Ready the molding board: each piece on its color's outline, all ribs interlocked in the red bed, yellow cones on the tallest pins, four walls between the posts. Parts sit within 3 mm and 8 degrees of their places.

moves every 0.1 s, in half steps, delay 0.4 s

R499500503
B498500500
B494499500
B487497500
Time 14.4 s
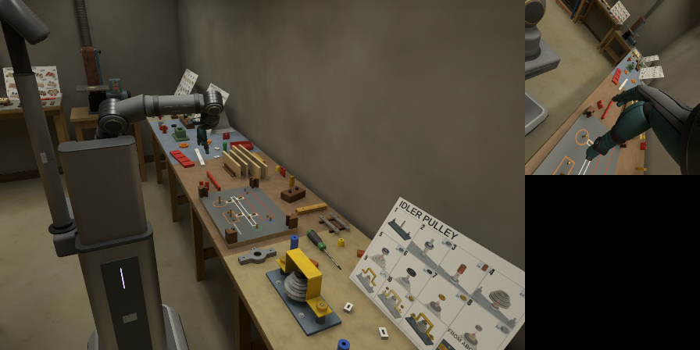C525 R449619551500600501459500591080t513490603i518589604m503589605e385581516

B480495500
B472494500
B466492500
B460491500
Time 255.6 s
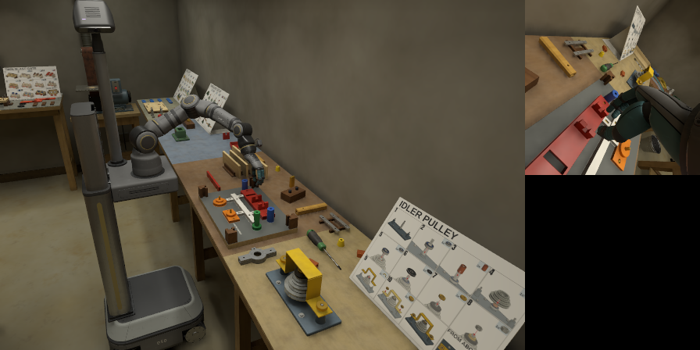C525 R497661570500600499550499413026t513520604i518559605m503558605e423603641

B500503500
B500510500
B500522500
B499534500
B499545500
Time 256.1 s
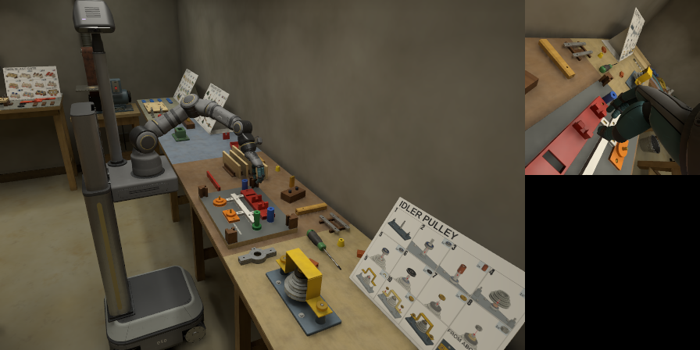C525 R497659570500600499550499413026t513520604i518559605m503558605e422603641

B499554500
B499561500
B498567501
B498570501
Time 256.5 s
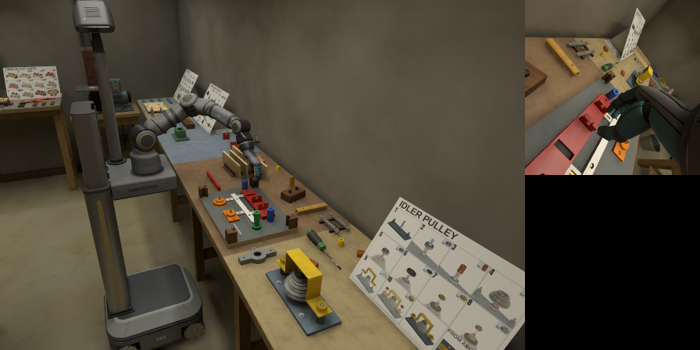C525 R494660577499600499550500413026t513520604i518559605m503558605e419603648

B498571501
B498570500
B499566500
B499560500
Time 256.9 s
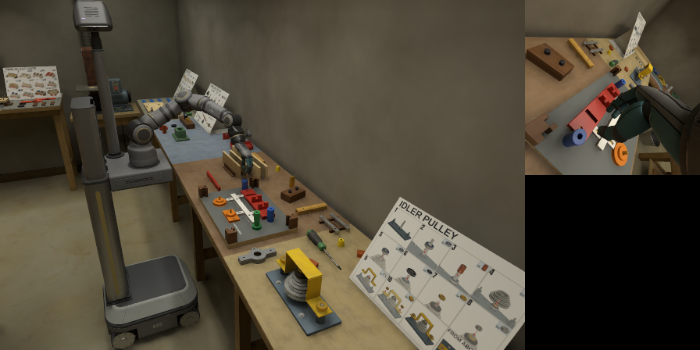C525 R483659599499600499550500413026t513520604i518559605m503558605e409603670

B499553501
B499544500
B499533500
B499521500
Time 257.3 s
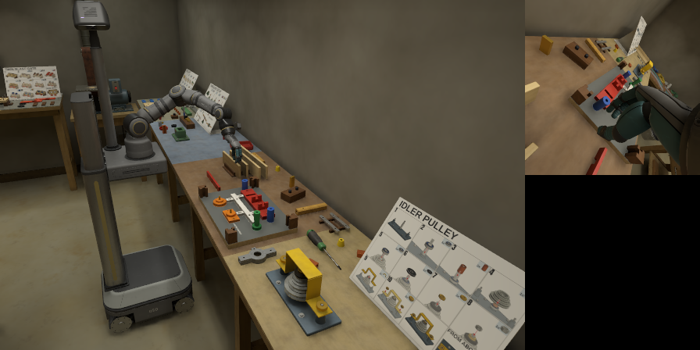C525 R471659624500600499550499413026t513520604i518559605m503558605e396603695

B500510500
hold
hold
hold
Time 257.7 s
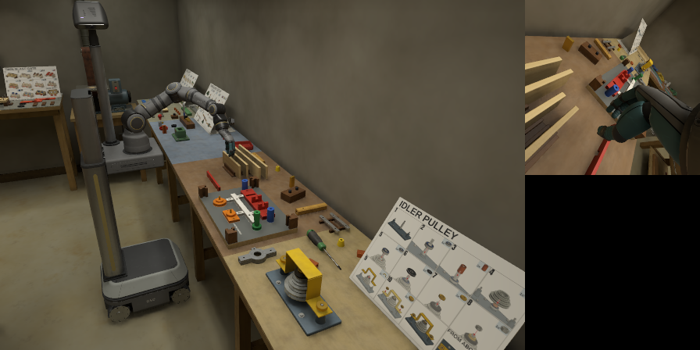C525 R462659641500600499550499413026t513520604i518559605m503558605e388603712

hold
R498500508500496500500
R500500517500490500500
R498500533500482500500
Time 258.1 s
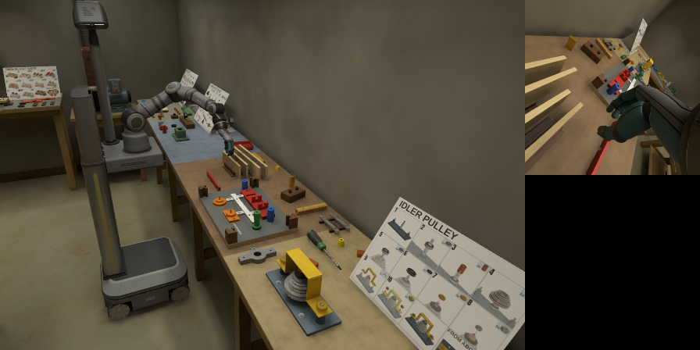C525 R462659643500600499550499413026t513520604i518559605m503558605e387603714

R496500547500476500500
R495500564500466500500
R493500575500460500500
R494500584500456500500
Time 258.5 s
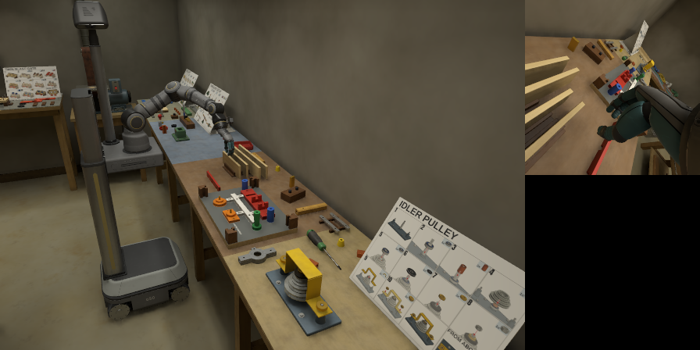C525 R462659645500600499552499415026t513520604i518559605m503558605e386602714

R494500587500454500500
R494500587501454502500
R494500587501452502500
R492500588501452502500
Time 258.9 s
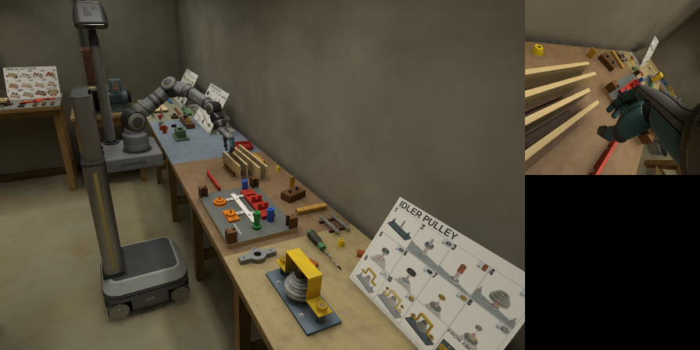C525 R461659654500600499567499425026t513520604i518559605m503558605e381597717

R492500591500452500500
R493500592500452500500e459464487
R493500592500452500500
R493500592501452502500
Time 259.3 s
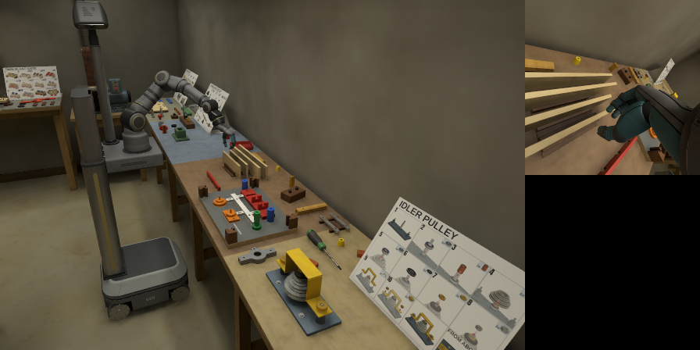C525 R460659667500600499583499444026t513520604i518559605m503558605e373590717

R492500591501452502500
R492500591501452502500
R492498591502454499500
R491498589502454499500
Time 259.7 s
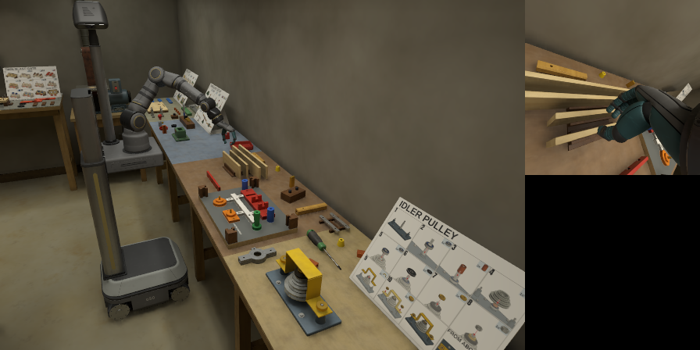C525 R458660682500600499595499467026t513520604i518559605m503558605e367584715

R491500589502452499500
R491500589501452502500
R491500589501452502500
R489500590501452502500
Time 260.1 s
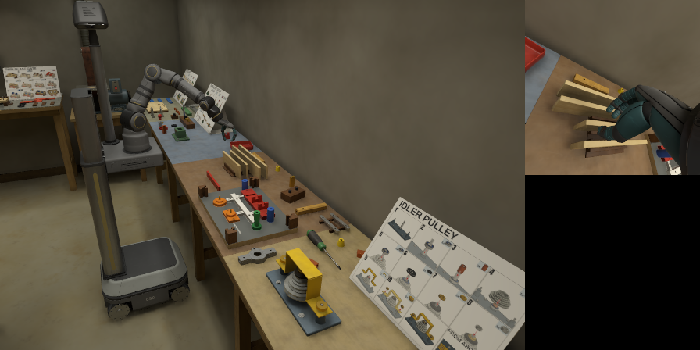C525 R457660696500600499600500492026t513520604i518559605m503558605e363580711

R488500588500452500500
R488500586501452497500e503500498
R489498583501452497500
R489500580499454496500
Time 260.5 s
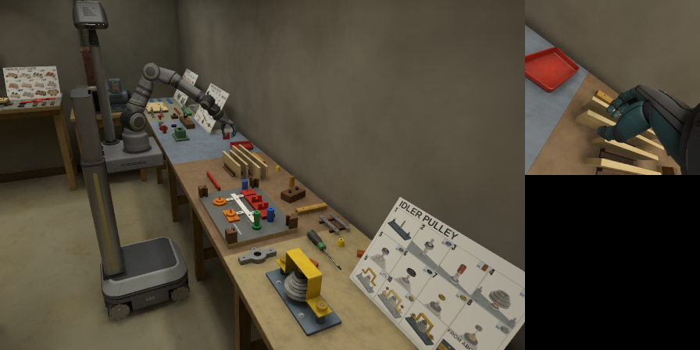C525 R456660708500600499599500515026t513520604i518559605m503558605e361577708

R489500576498454494500
R489500573497454492500
R488502571497454492500
R487502569497454492500
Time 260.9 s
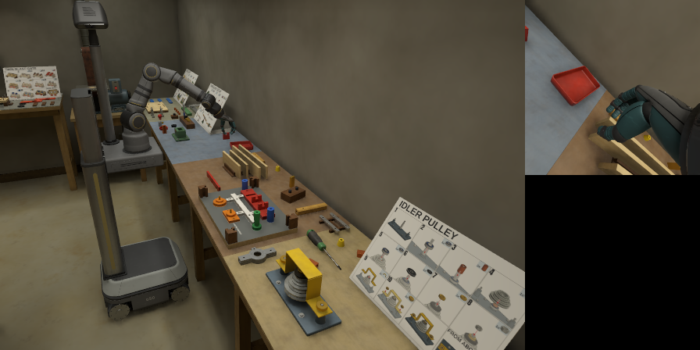C525 R454660723501600499590499543026t513520604i518559605m503558605e361577707

R487502569497452492500
R487500569497452492500
R487500569497452492500
R489500568499454491500
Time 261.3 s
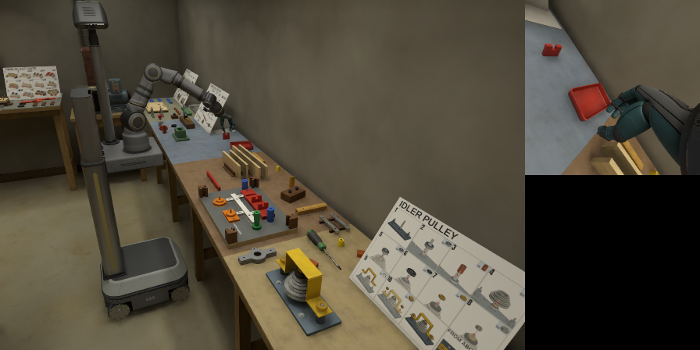C525 R452660734506600498577497564026t513520604i518559605m503558605e363578707

R489500568499454491500
R489502568497454492500
R487500569497454492500
R485502571498452494500
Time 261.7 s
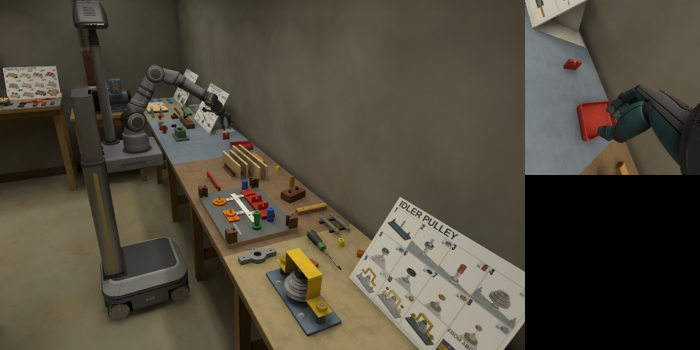C525 R450660745510599498558496581026t513520604i518559605m503558605e365579707

R484502569497452492500
R484502569497454492500
R485500571497454492500
R485500571497454492500
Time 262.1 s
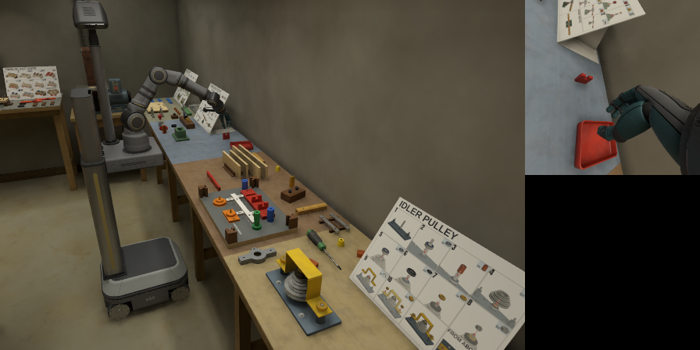C525 R449660755515599499539495592026t513520604i518559605m503558605e367581709

R485502571497452492500
R485502571499454491500
R484502569499454491500e521538531
R486504565497454492500
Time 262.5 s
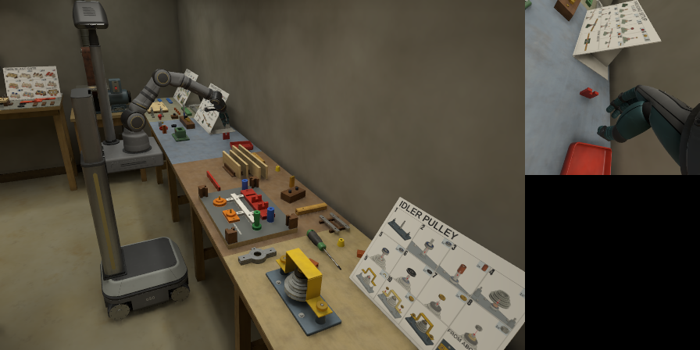C525 R447661766519598502514496599026t513520604i518559605m503558605e370584712

R487508562497454492500
R491514554498458494500
R493520546498464494500
R497532541499474496500
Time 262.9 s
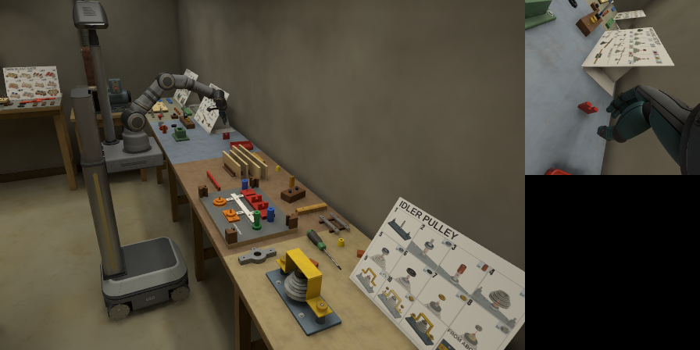C525 R444661779522597506486497599026t513520604i518559605m503558605e374589716

R500546539
R504558534
R505564525
R506558515
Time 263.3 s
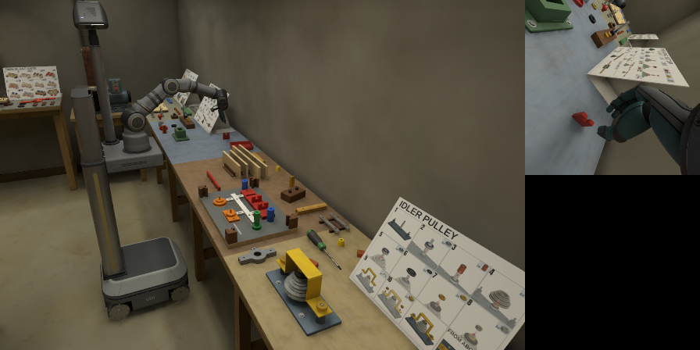C525 R443663787524597509466499594026t513520604i518559605m503558605e378597721

R506546508
R505528504
hold
hold
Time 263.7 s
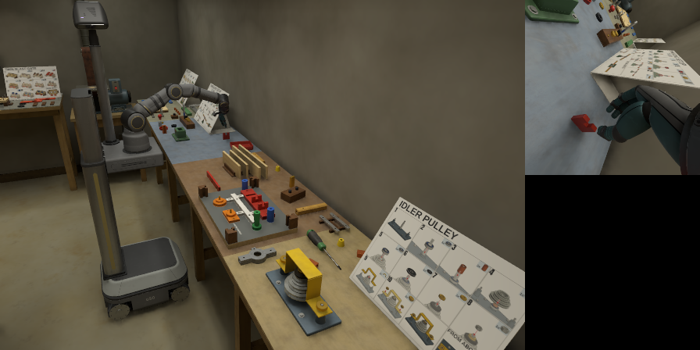C525 R443672793524596510460500592026t513520604i518559605m503558605e381605724

hold
hold
R502512499
R504522499
